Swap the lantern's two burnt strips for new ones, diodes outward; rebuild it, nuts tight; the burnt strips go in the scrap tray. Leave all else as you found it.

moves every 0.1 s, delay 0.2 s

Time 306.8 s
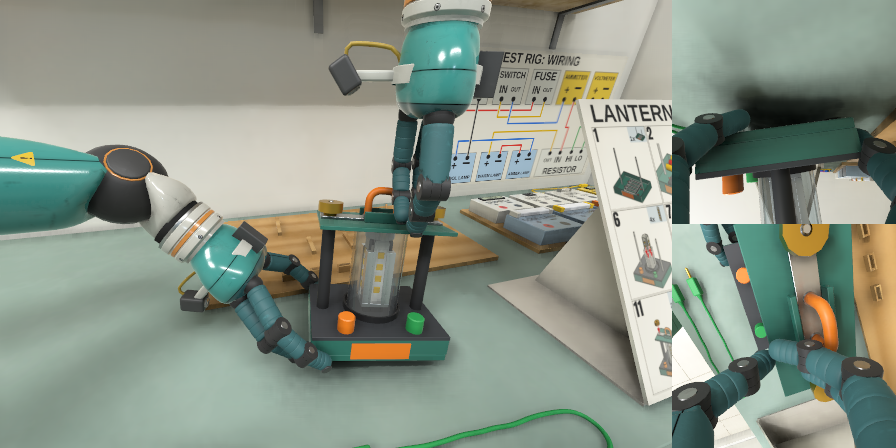C524 R515524312499600502529498596004t500485646i512497640m488514646e585441296 L490557312573568501498500600086t500556645i512469647m488435645e403501254 E484524

R506505504499513500500
R504503503500469500500e503502500
R504503502499446499500e503504500
R503503501499440499500i500519507e503507501 Li500504500m500545500
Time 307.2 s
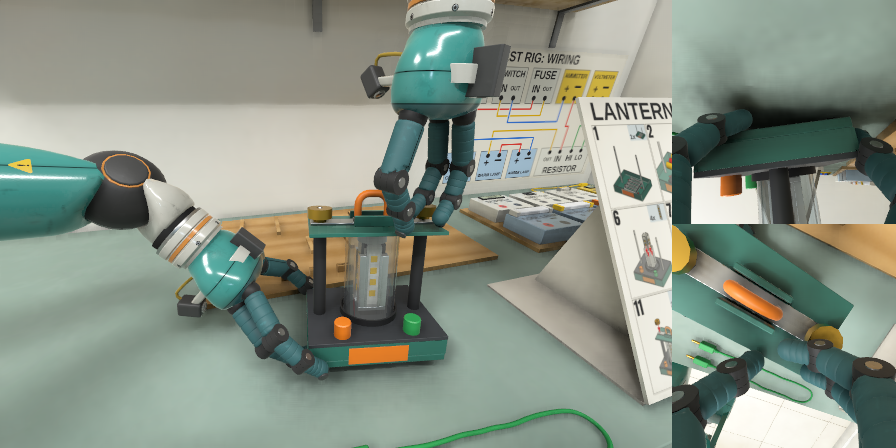C524 R516524312500600501572500570019t500476646i512505641m488521646e585440296 L489559312572569501498500600086t500555645i512469647m488435645e402501254 E484524

R501503502499438500500i500520507
R499503502499437500500i500520506m500502501
R496501501499437500500i500518504e500506502
R496499501499437500500m500508504e500503501
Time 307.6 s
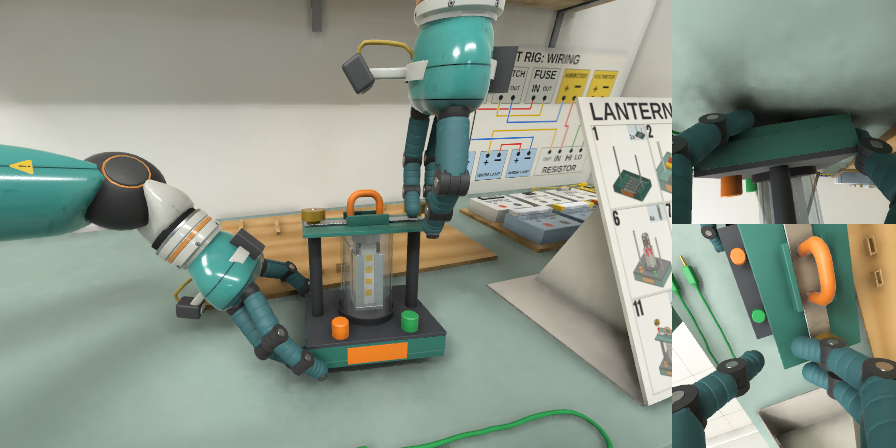C524 R518523312500600501497499600024t500476646i512516645m488521646e587442295 L488559312572569501497502600086t500556645i512470647m488435645e402501253 E484524

R498499502499438500500i500496499m500514505e500505502
R498501501499437500500i500491498m500514504
R496502499499437500500m500514504
R498501502500437500500i500495499m500512503e500506501
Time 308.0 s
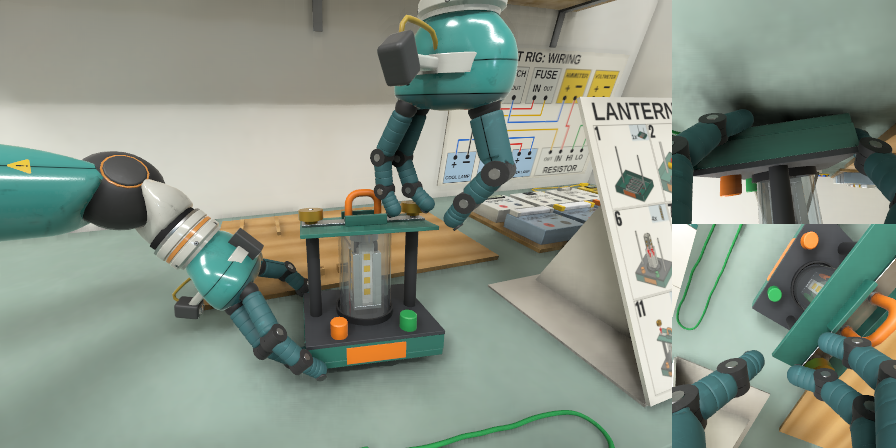C524 R519522313500600501420500561027t500476646i512532648m488510643e589444295 L488559311572569501497502600086t500555645i512469647m488435645e402501253 E484524

R500502501499438500500m500504501
R501501500499439500500m500500499
R500503500500439500500e500505502
R500504500500439500500
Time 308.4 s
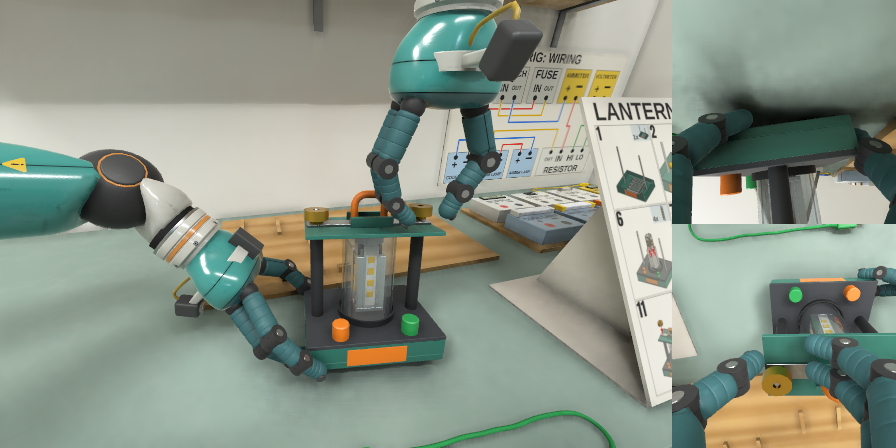C524 R518522313500600500404500473030t500476646i512523647m488524647e589447296 L488559312572570502498499600086t500555645i512469647m488434646e402501253 E484524

R499505501500440500500
R497507501500440500500e499508503 Li500505499m500546499
R495507501500439501500e497506503
R493505500500438501500t500504500i500495500m500497500e497506502
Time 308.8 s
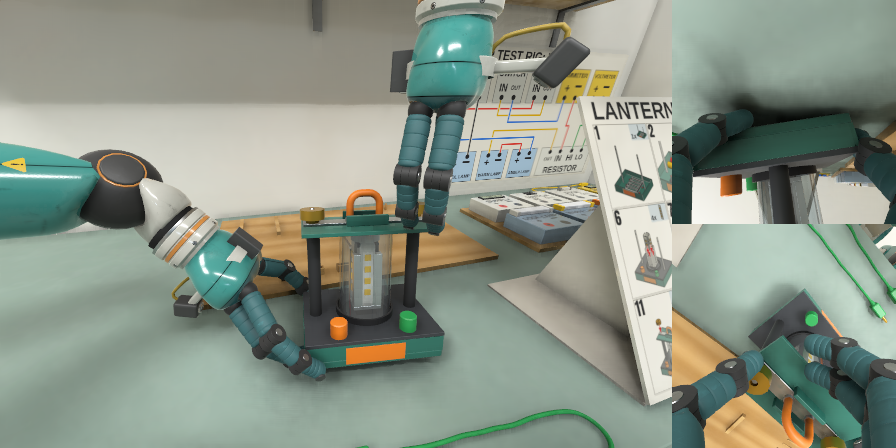C524 R519523313500600500461500408030t500476645i512523647m488523646e590449297 L488559312572569501497501600086t500555645i512469647m488435646e401501253 E484524

R491508499499438501500t500503501m500496501e496508504
R490510498498441500500t500501502i500495500e495509505 Li500504500
R496507501499463499500t500499502i500495500m500496500
R500504500499486500500i500495500m500494500
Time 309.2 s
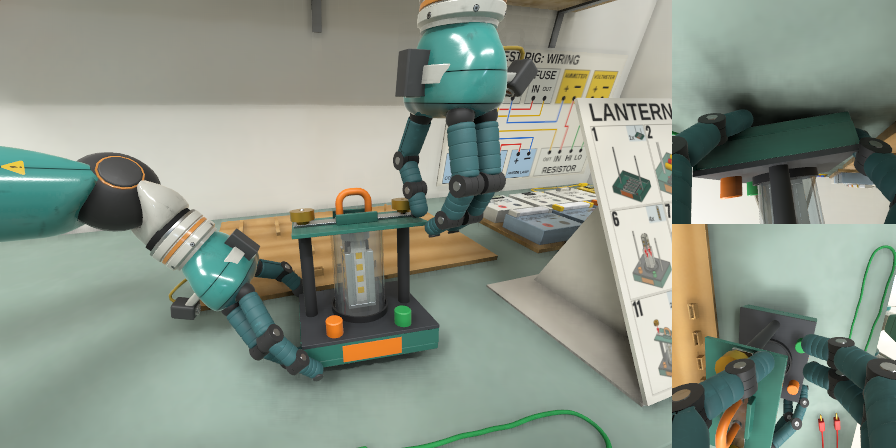C524 R518524313500600501547501411018t500486643i512520647m488521646e590451297 L487559312572569502496502600086t500555645i512469647m488435646e401501253 E484524

Rt500500501i500493498m500496499
Rt500498502i500493499m500497500
Rt500498501i500494498m500500499
Rt500496501i500495498m500502500
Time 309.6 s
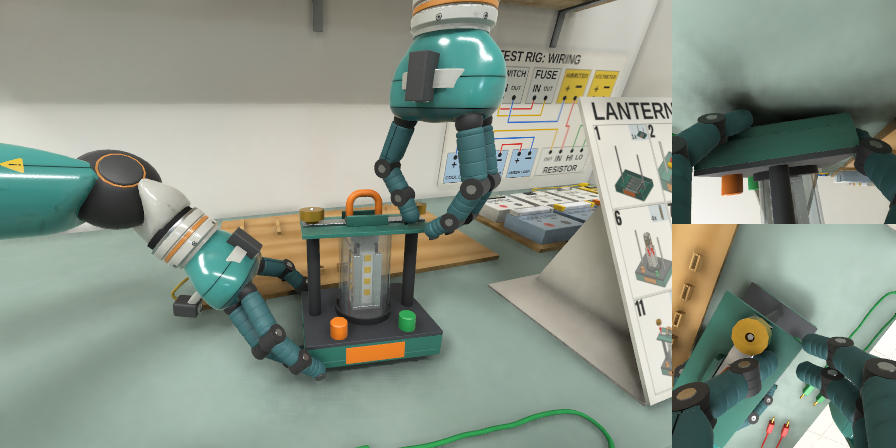C524 R517525313500600501573501432014t500487644i512522648m488516647e590452298 L488558312572570502497500600086t500555645i512469647m488435646e401501253 E484524

Rt500492501i500498498m500505500 Li500505499m500546499
Rt500489502i500500499m500507501
Ri500501499
hold
hold
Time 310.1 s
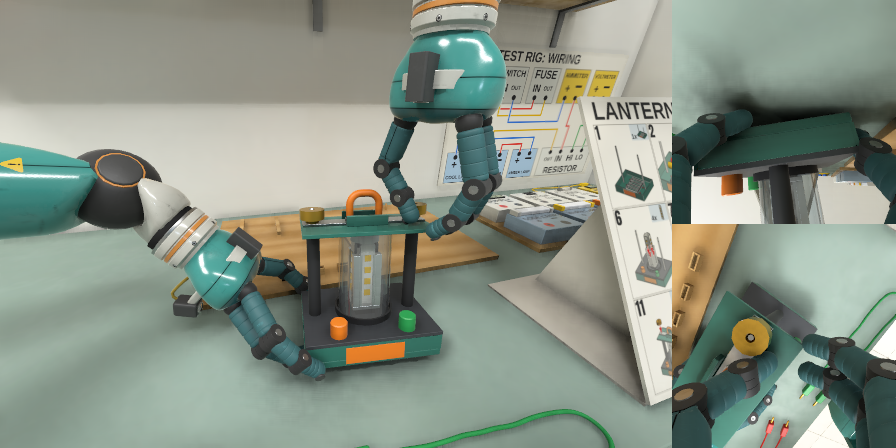C524 R517525313500600501573501432018t500486643i512522647m488519646e590452298 L488558312572570502497500600086t500555645i512469647m488435646e401501253 E484524

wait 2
R502503500
R505503500t500500502i500496500m500495500
Ri500495500m500494500
Ri500495500
